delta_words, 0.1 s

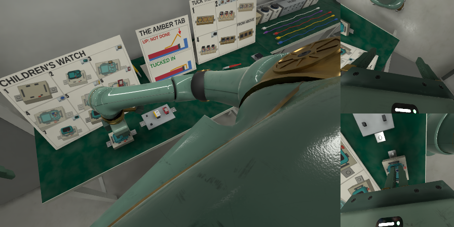R -181 575 264, 0 100 0, 48 0 -88, 9. L -417 391 29, 0 100 0, -70 0 -72, 110. Base. Camera 628, 0 86 52, 100 0 0

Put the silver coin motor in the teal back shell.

R left 1 down 9 near 2 tipaway 0 close 3 L right 0 B500500500
